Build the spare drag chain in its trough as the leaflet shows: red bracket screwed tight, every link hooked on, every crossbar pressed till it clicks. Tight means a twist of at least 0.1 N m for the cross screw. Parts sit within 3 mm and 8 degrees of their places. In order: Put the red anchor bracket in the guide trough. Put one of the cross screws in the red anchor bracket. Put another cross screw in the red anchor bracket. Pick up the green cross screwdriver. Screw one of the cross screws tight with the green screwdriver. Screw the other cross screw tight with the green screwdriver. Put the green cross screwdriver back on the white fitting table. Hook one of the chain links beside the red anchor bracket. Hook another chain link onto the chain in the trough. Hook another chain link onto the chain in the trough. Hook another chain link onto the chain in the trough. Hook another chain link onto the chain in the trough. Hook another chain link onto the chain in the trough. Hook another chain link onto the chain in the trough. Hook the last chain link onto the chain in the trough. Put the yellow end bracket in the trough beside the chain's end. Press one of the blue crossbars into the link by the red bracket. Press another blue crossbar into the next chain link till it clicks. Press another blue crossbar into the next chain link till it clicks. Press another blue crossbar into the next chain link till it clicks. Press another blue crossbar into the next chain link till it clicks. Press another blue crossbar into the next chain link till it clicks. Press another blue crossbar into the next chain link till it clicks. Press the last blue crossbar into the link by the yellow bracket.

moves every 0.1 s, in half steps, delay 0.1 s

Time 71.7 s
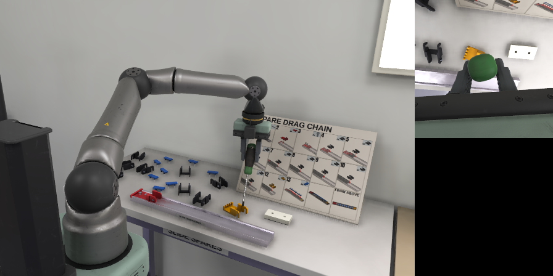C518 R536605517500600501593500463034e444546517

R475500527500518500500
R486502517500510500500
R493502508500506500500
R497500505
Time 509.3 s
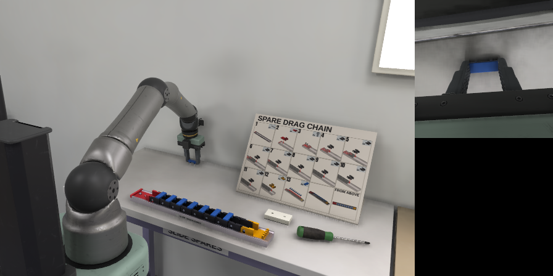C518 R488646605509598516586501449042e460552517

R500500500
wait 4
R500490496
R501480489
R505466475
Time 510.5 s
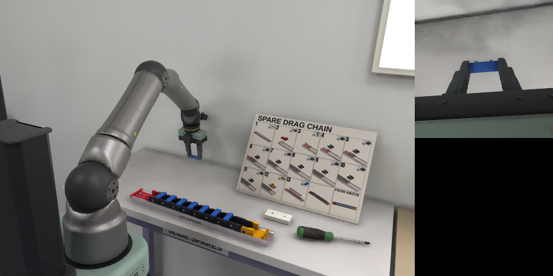C518 R492635590509598516586501449042e461534506

R529482408497504501500
R528488410496516503500
R526490414498526503500
R527494416498532503500
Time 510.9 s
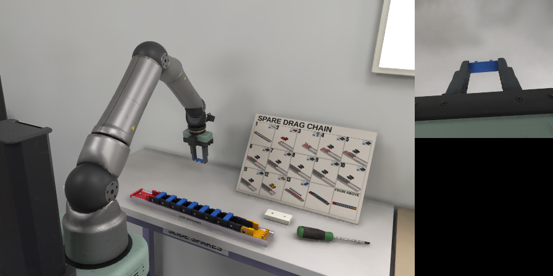C518 R497631571509599515580501440042e462522495

R529494420496536503500
R526494425496536503500
R521496429496534503500
R520498436497534501500
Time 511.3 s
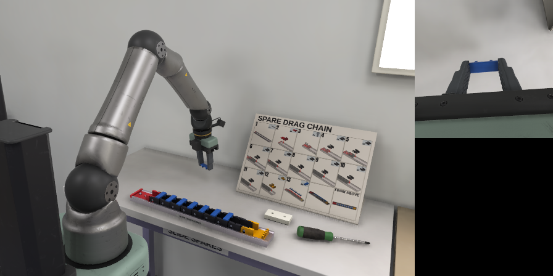C518 R504630552511599509558501419042e461516488

R520500440499534502500
R519500442499534502500
R520500440497536501500
R520502440497536501500
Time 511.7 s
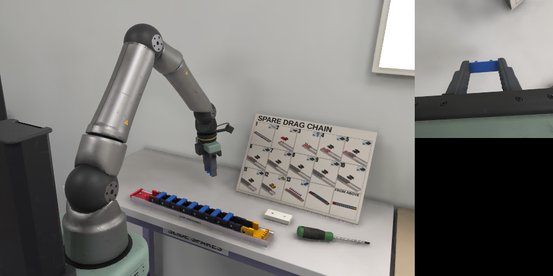C518 R507630540512599506537501407042e460512484

R522502441498534499500
R520500440498534499500
R518500439498536499500
R517498441498536499500
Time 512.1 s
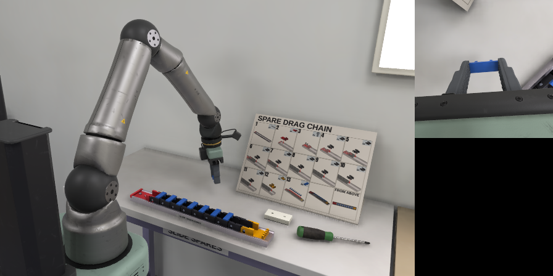C518 R512631527513599502511500401042e458510480

R516498443498534499500
R517500441498534499500
R521502438499534497500
R522502432499536497500
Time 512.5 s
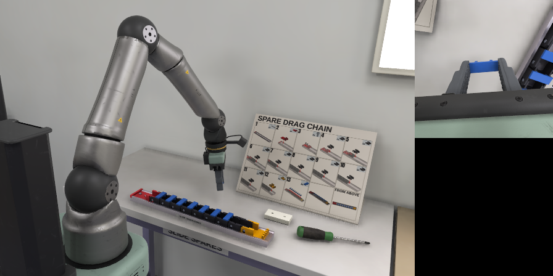C518 R516631512514599497481500402042e458508477

R522502428499536497500
R525504422499534497500
R527504416499532497500
R529506411499528497500
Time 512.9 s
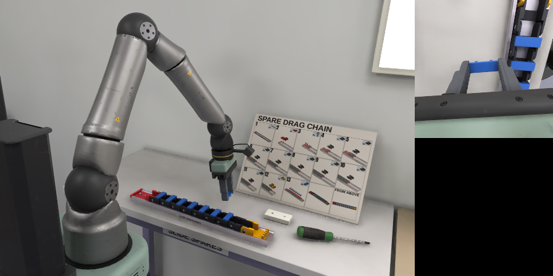C518 R521631497515599493459500409042e459506473

R531508412499520497500
R527512419499512497500
R522514432
R515514458
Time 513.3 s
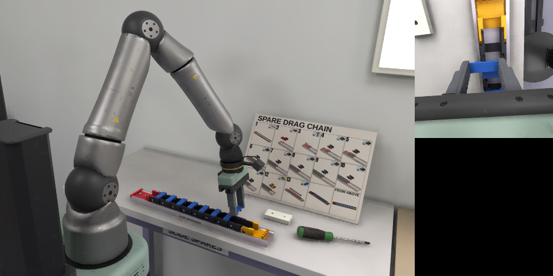C518 R528634478516598492449501414042e464506469

R506512481
R501508494
R500504496
R501502498
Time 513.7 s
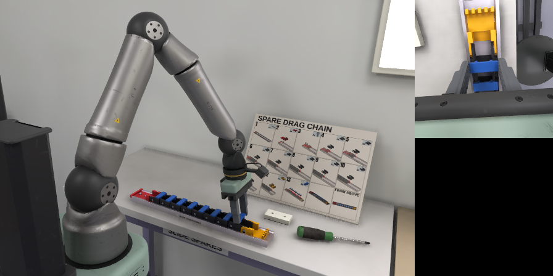C518 R528636476516598491450501414042e466506469

R500502500
hold
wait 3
R501500503
R501502503
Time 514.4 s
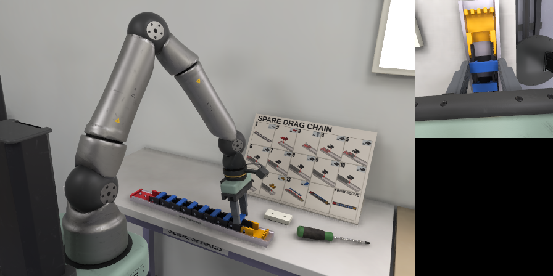C518 R528636476516598491450501414042e466506469

hold
R501502498
R500502500
R499504502
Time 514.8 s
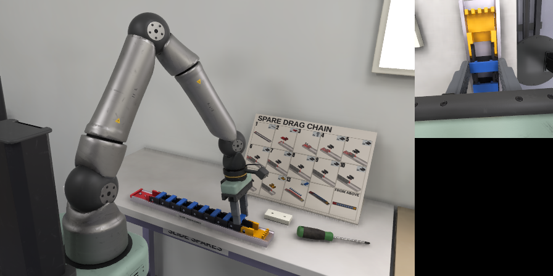C518 R528636476516598491450501414042e466507469

hold
R500502500
R500502500
R500504500
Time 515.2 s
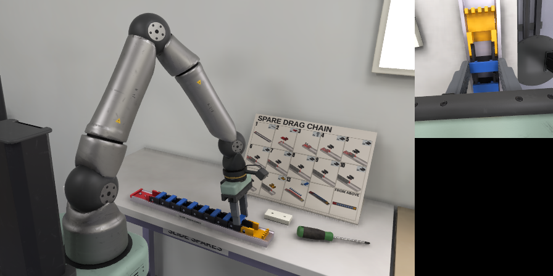C518 R528637476516598491450501414042e467507470

hold
R500502500
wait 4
R500502500
hold
R500502500500500500514
R500502500500500500507
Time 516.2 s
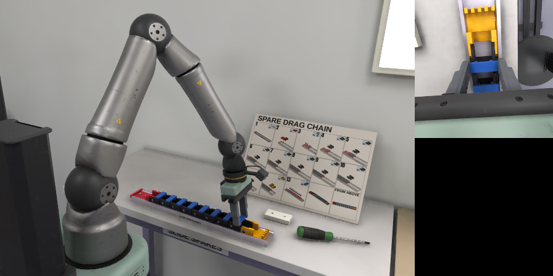C518 R528638476516598491450501414042e467507470

hold
hold
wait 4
R502498501501500503500
R502494501503500504500
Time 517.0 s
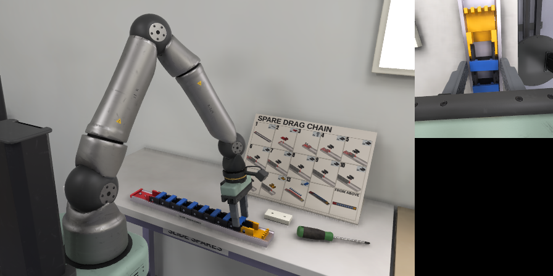C518 R528638476516598491450500414049e467507470

R501490498505500507500
R499488497506500510500
R500490500507500513500
R500492500508500514500
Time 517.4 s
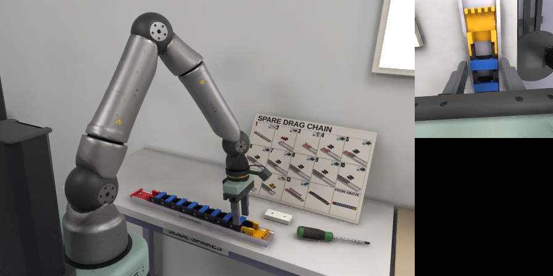C518 R528636476509599495450500414049e470506466

R500494500507500513500
R498496499506500510500
R499498502
hold
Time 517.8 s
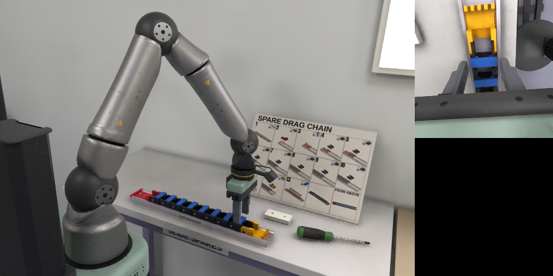C518 R528634476501600500450500414049e472506463

R500500500
R500500500500500500460
R501500498500500500460
R500500500500500500469
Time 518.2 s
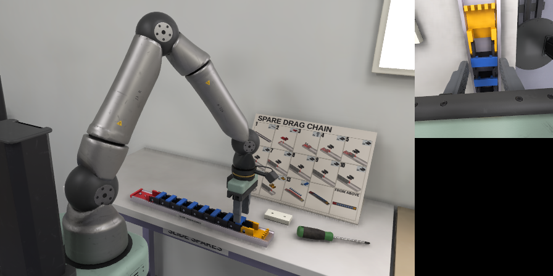C518 R528634476501600500450500414016e472506463

hold
hold
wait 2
R500502500
R502504501
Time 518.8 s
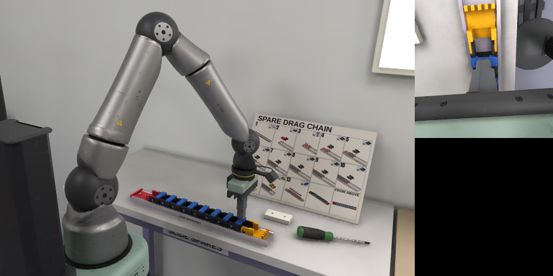C518 R528634476501600500450500414000e472506463

R502504501
R499504502
R500504500
R500506500
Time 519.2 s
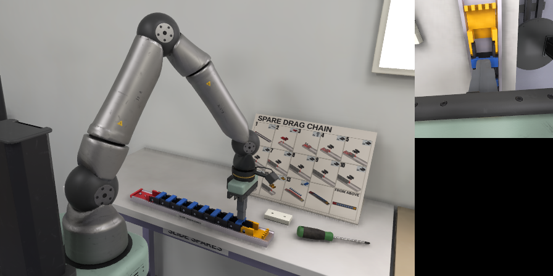C518 R528635477501600500450500414000e473507464

R503506499
R501504498
R500504500
R497506501
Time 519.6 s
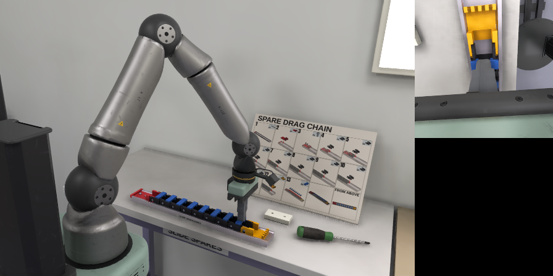C518 R529636476501600500450500414000e474507464

R497506501
R500508500
R500510500
R500512500
R498514499
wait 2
R498516499
R498518499
hold
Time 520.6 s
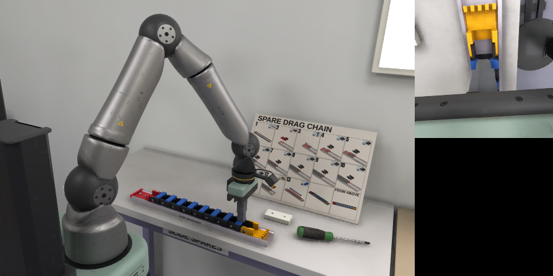C518 R528637476501600500450501414000e474507464

R498520499
R498522499
R500522500
R500524500
R500502500
hold
R500502500
hold
